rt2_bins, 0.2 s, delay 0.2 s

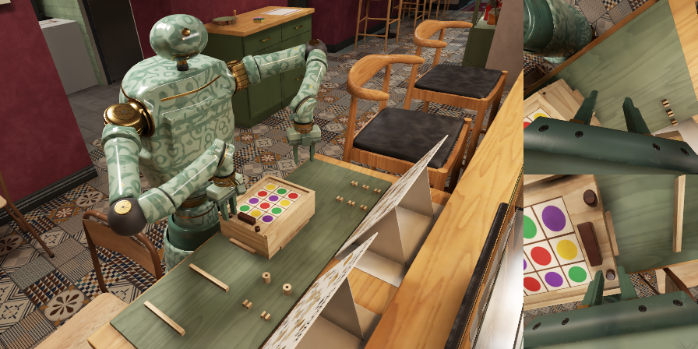R 363 -138 113, 0 0 -100, 0 -100 0, 26. L 399 226 134, 0 0 -100, 71 71 0, 46. Base. Camera 1014 -724 813, -55 63 -55, 78 62 -7

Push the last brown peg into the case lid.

0 127 120 148 128 128 128 114 128 128 128 128 128 128 149 128 128 128
